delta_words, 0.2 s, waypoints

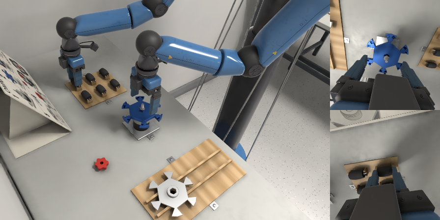R -271 749 859, 0 100 0, -66 0 76, 39. L 5 660 676, 0 100 0, -64 0 77, 94. Base. Camera 796, 8 71 69, 99 -11 0

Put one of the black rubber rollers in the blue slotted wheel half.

R right 20 up 45 near 10 ccw 13 close 9 L right 29 near 76 tipaway 0 close 42
